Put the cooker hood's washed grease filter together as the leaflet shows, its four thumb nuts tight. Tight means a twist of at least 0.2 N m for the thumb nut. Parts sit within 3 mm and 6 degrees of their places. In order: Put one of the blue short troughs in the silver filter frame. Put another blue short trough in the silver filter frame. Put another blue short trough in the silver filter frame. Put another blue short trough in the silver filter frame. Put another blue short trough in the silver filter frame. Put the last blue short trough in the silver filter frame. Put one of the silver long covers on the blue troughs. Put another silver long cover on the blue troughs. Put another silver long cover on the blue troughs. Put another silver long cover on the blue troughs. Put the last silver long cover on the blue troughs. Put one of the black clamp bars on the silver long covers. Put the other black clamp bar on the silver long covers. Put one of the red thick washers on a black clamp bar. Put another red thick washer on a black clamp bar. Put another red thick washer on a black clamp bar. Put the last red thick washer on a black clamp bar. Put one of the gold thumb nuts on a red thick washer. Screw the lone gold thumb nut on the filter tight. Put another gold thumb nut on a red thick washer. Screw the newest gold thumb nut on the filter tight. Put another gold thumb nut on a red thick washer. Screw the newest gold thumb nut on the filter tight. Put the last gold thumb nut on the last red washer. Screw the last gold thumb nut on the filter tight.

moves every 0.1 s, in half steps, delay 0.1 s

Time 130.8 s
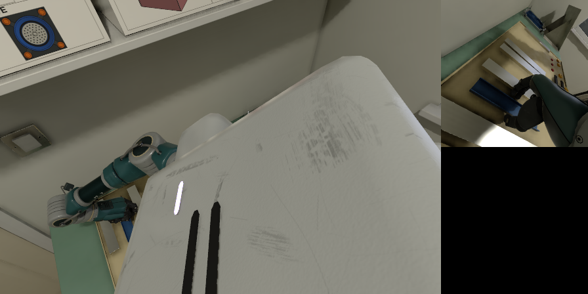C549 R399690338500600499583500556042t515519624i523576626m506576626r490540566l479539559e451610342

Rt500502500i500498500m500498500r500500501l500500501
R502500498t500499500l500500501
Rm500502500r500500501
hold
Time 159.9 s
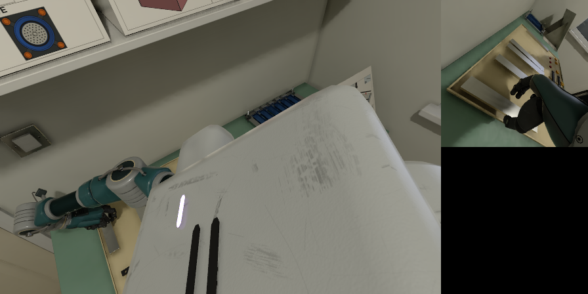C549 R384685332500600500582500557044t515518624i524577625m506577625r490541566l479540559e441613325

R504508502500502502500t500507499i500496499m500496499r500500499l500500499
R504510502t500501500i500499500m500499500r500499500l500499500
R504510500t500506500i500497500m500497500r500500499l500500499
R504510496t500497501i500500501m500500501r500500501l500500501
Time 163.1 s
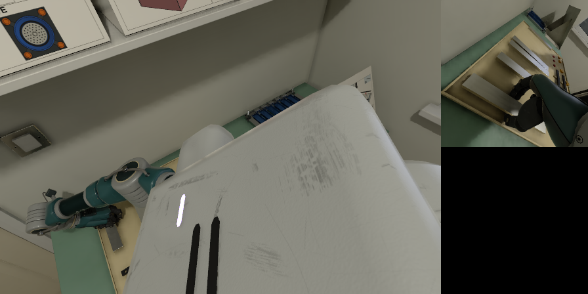C549 R386691334500600500583500556040t515519625i524574625m506574626r490540566l479539560e443616326

Rt500506500i500495500m500494500
hold
Rt500505500i500495500m500494500
Rt499500500i500495500m500499499
Rt500502499i500499500m500498499
Rt500508498i499498499m500496498r500500499l500500499
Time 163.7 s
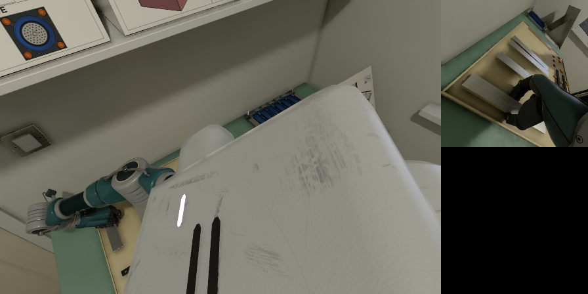C549 R386691334500600500583500556032t515522625i524569626m506569626r490540566l479539560e443616326

Rt501515497i499496499m500494498r500500497l500500497
Rt501516497i499494499m500492498l501500497
Rr500500497
Rr500500497l501501498
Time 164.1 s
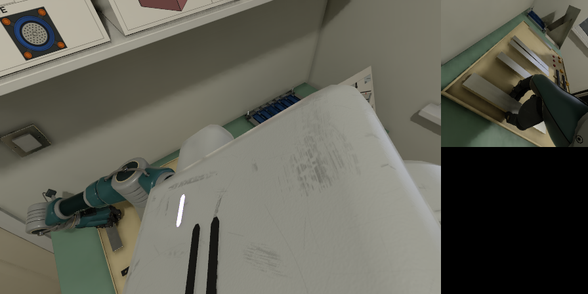C549 R386691334500600500583500556029t515525624i523569625m507569625r490540564l479539557e443616326

Ri499493498l500500498
R504488500r500500497l500500498
R504474502r500500497l500500498
R510456510
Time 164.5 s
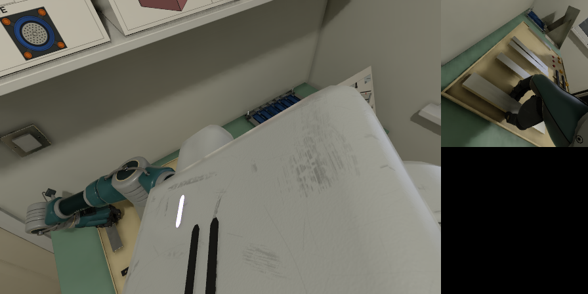C549 R386690334500600500583500556029t515524624i523569625m507569626r490540560l479540555e443615327

R518444520r500501497l500501498
R535450531
R553470539
R565488545r500501499l500501499
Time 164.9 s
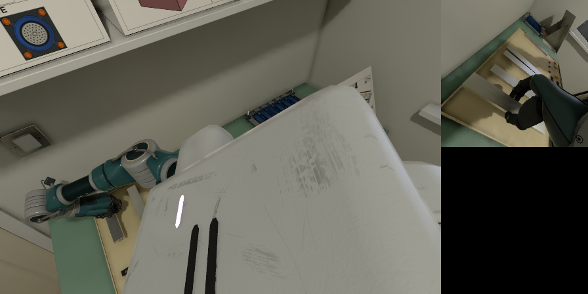C549 R391680339499600500583501556029t515524624i523569625m507569626r490541557l479541552e447611337

R569496549
R569496549
R569494547500500498500r499501499l500500499
R571494546
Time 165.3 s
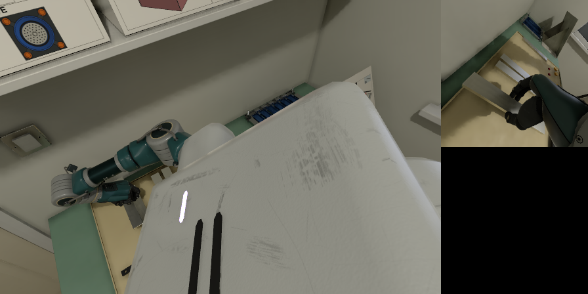C549 R405679350499600500583501556029t515524624i523569625m507569626r490542557l478542551e460610353

R571494548
R569494549
R569496549
R567496549500498500500
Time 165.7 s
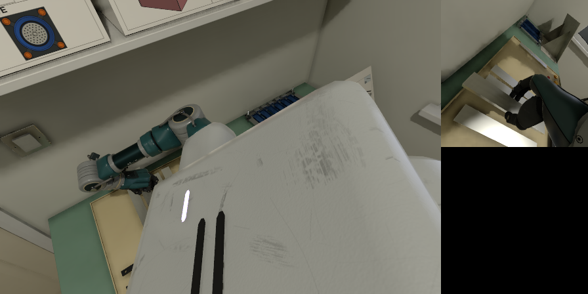C549 R420678361500600500583500556029t515524625i523569625m507569626r490542556l478542551e473607364

R567498547
R567498545
R567496545
R569496545
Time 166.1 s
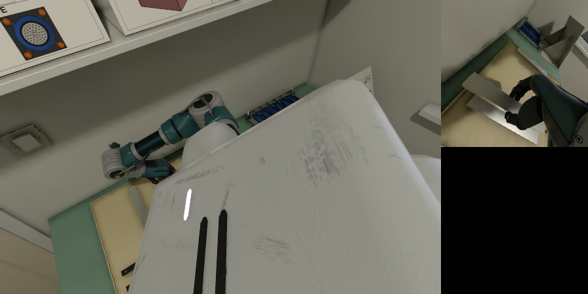C549 R434678371500600500582500557029t515524625i523569625m507569626r490542556l478542551e487602371

R569498547500500498500
R569498547
R567498549
R567496549
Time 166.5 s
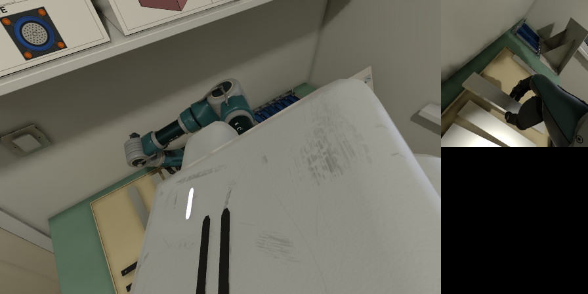C549 R449678381500600500582500557029t515524625i523569625m507569626r490542556l478542551e500596376

R567496549
R569498549
R571500546
R571500546
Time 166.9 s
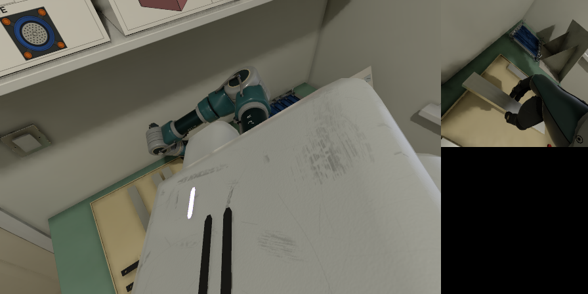C549 R463678392500600500582500557029t515524625i523569625m507569626r490542556l478542551e511590378

R569496549
R569496549
R569498547i500494498
R569498547e540476495
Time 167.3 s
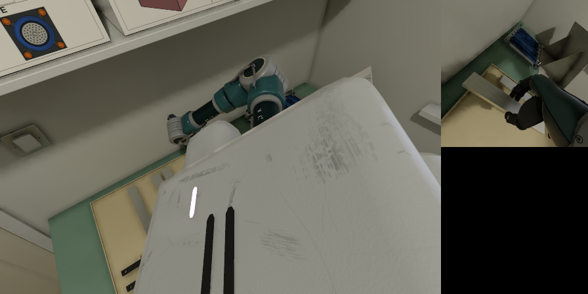C549 R478678402500600500582500557029t515524625i523569625m507569626r490542556l478542551e521582377

R567496549500498500500
R565496549
R567496549
R567494547
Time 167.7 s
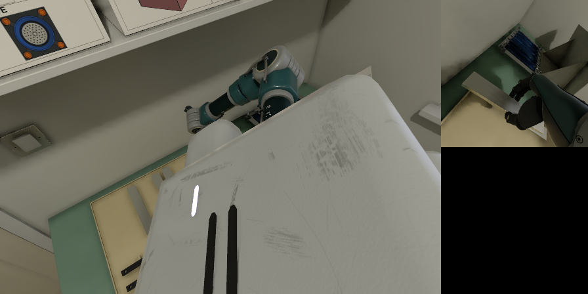C549 R492678413501600499582500558029t515524625i524569625m507569626r490542556l478542551e529577376

R567496547
R569498549
R567498549
R567498549e514496496
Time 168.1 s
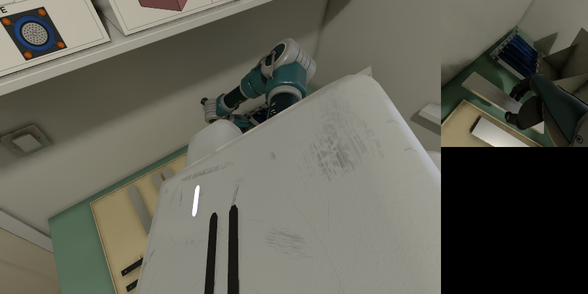C549 R506678424500600499582500558029t515524625i524569625m507569626r490542556l478542551e534572374

R567498549e512500496
R567498549e506502498
R565498551e500506502
R563500553
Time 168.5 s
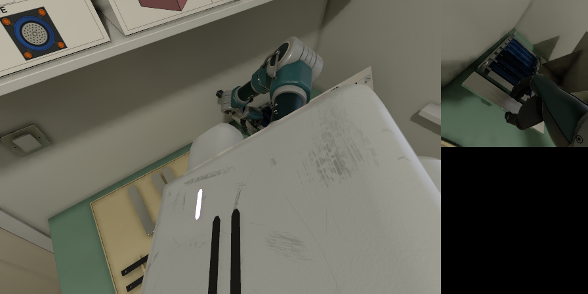C549 R521678435500600499582500558029t515524625i524569625m507569626r490542556l478542551e537571373

R563502553
R563502549
R565502547
R565510545
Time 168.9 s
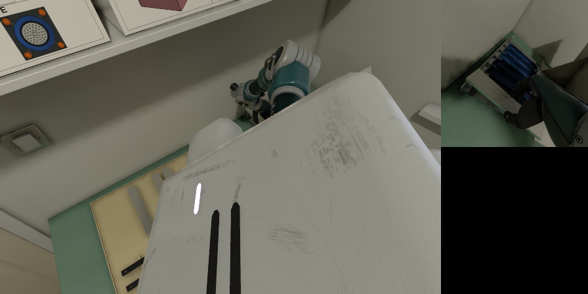C549 R534679446500600499582500557029t519524625i524569625m506567625r490542556l478542551e537572374

R563520543t495515496i500493499m499497499
R545522531t495516496i499492499m499496499
R524520513t498513497m500495498r500501500
R518516502t499512497i500499500m500498499
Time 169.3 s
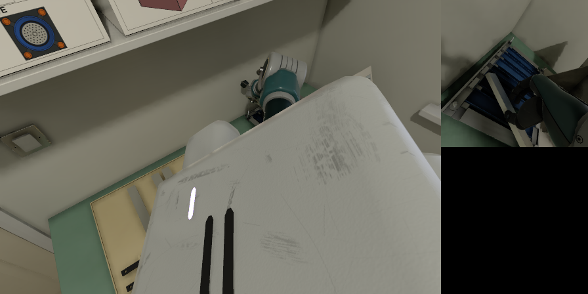C549 R543683454499600499582501558023t517525624i523562624m506562624r490542556l478542551e532579376

R500492496500500500500t498509498i501502501m501501500r500500501l501500501 B500500500
Rr500499502l501499502
R504494494t499509499m500501501r500499503l501499503
Rt499507499
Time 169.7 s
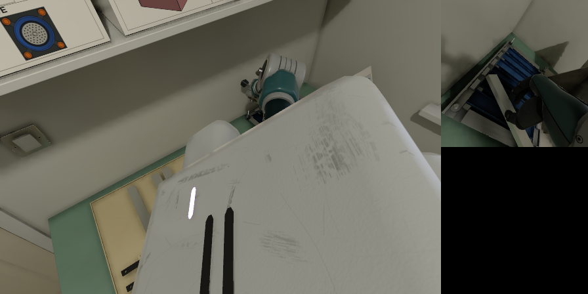C549 R543682455498600499581502558021t517526624i524564625m506562624r490542558l479541552e531580376

Rt499509498i500499500r500499502l500500502
Rt498503500i500501501m500503501r500499503l500499503
R504498492t497503500
R504494492
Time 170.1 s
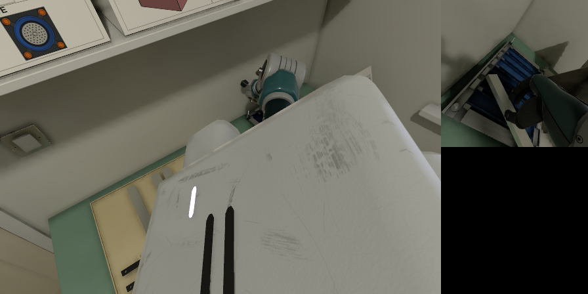C549 R543682455499600499581501558022t517527625i524564625m506563625r490541561l479540555e531579376

R502492492t497504499r500500502l500500502
R500488492t497505499r500500502
R500486492t497505499r500500502l500500502
R500486492t498504499r500500502l500500502
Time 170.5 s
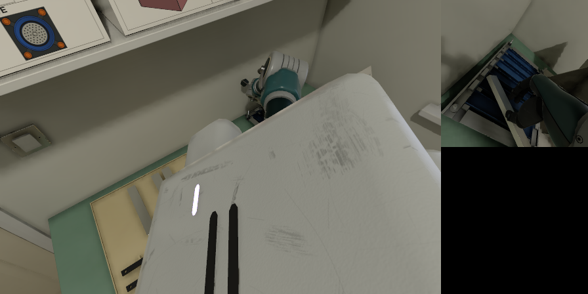C549 R543681455499600499581501558021t514529624i524565626m506565625r490541564l478540558e532578376

R498488494t501500500
R498492494t502498500
Rr500499501
hold
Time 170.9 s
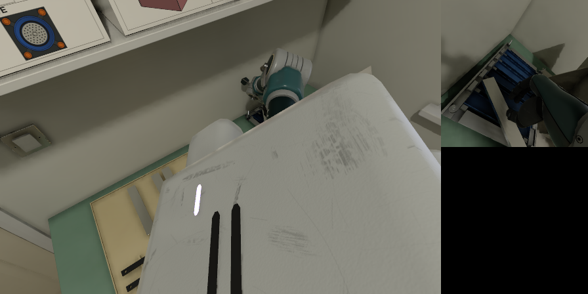C549 R543679454499600499581501558020t515530624i524565626m506565625r490541565l478539559e533577375

hold
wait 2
R496496492
hold
hold
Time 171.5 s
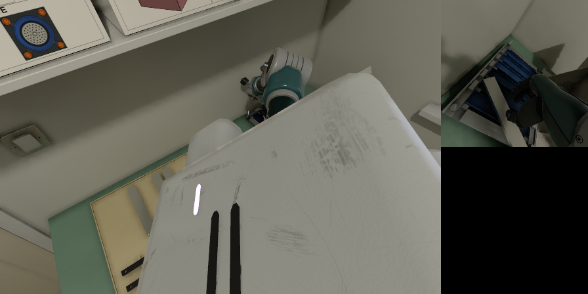C549 R543679454499600499581501558021t515529624i524565626m506565625r490540566l478540559e534577375

hold
R498492496t500496500i500504499m500504500
R498486494t500490500i500510499m500510500
R500486494t500485500i500515500m500515500
R500490496t500487500i500513500m500513500
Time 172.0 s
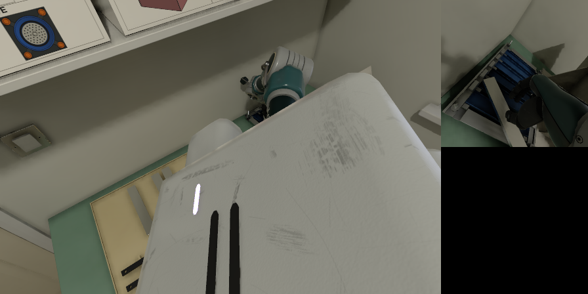C549 R543678454499600499581501558029t515525624i524569625m506569625r490540566l478540559e534575375

hold
Rt500497500
hold
hold
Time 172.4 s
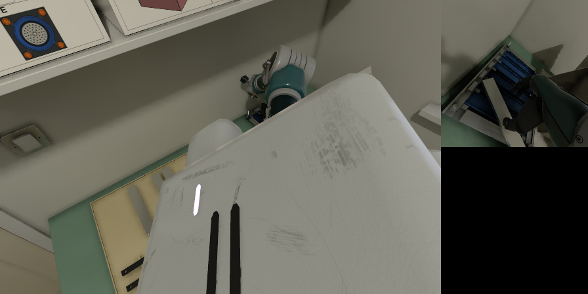C549 R543677454499600499581501558054t515512624i524582625m506582625r490540566l478540559e535575375

R498498492500506500500t500504500i500497500m500498500
R498500490500514500500t500503500i500499500m500499500
R496502490500522500500t501508500i500497501m500497500r500500499l501500499
R496504490500528500500t500502500i500497500m500497500r500500501l501500500
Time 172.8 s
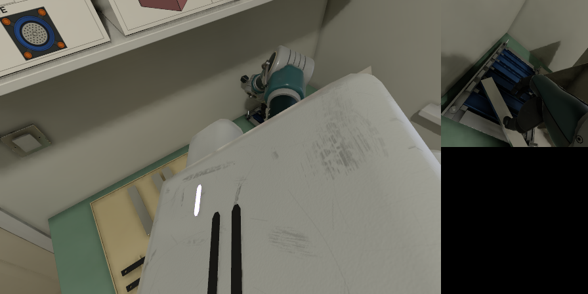C549 R543677453499600499585501552050t515515624i524580625m506581625r490540566l478540559e534575375

R496506488500532498500t500504500r500500499
R498506488500532498500t500498500r500500501
R498506488500532500500m500499500
R496504486500532500500t500498500
